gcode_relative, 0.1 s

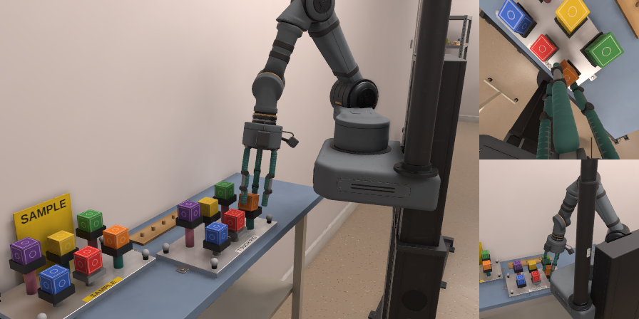R 315 86 107, 6 22 -97, 97 -26 0, 46. Base. Camera 46 1133 543, 27 -92 -29, -96 -28 0

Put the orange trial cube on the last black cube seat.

G91 G1 X-0.6 Y-1.2 Z4.8 A-4.2 B2.0 C0.8 S37.2
